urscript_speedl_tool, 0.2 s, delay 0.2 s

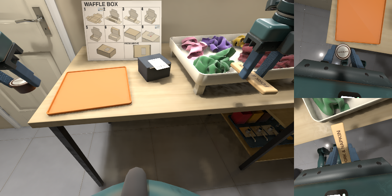R 272 176 292, 0 99 11, 100 0 6, 33. L -295 177 254, -2 92 40, 100 0 6, 46. Base. Head -4 42. Camera 341, 0 67 74, 100 0 0

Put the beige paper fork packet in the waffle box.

speedl(in_tool([0.000, 0.000, 0.000, 0.00, 0.00, 0.00]), a=5) # right
rq_move(189) # right
speedl(in_tool([0.000, 0.000, 0.000, 0.00, 0.00, 0.00]), a=5) # left
rq_move(158) # left
set_base([0.004, -0.106, 0.00])
set_head([0.00, 0.00])
